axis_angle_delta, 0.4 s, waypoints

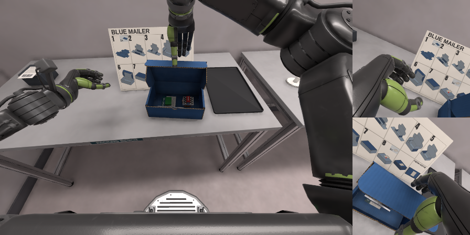R 528 3 1090, -19 1 -98, 98 -6 -19, 96, tips 14 -8 124, 21 102 125, 4 102 125, -12 102 122, -28 102 104. L 505 279 1015, 63 -60 -50, -74 -65 -15, 42, tips 15 -18 124, 21 -75 126, 4 -76 125, -13 -76 121, -27 -78 109. Base. Head 0 52. Camera 97 2 1312, 61 0 -79, 0 -100 0

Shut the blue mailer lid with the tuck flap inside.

right position: 1.1 -0.1 -0.2; rotation: 0.21 0.98 0.03 2.0; gripper: 9.5; thumb: 0.0 0.0 0.0; index: 0.0 0.0 0.0; middle: 0.0 0.0 0.1; ring: 0.0 0.0 0.0; little: 0.0 0.0 0.1
left position: 0.0 0.0 0.0; thumb: 0.0 0.0 0.0; index: 0.0 -0.1 -0.1; middle: 0.0 -0.1 0.0; ring: 0.0 -0.1 0.0; little: 0.0 0.0 0.0
base: 0.0 0.0 0.0
